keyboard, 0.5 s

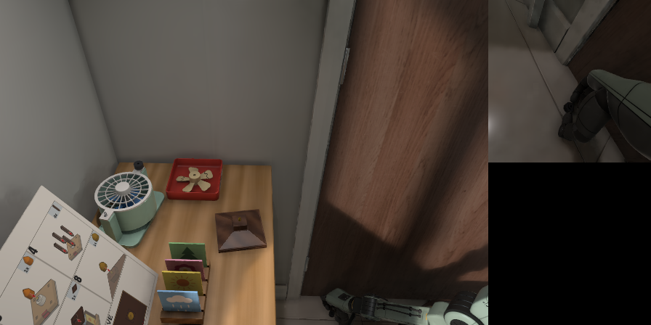R 355 1425 710, 0 100 0, -54 0 84, 18, tips 22 30 128, 23 82 130, 8 52 90, -13 48 79. Base. Camera 1426, 0 65 76, 100 0 0

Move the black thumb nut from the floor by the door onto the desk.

> f3
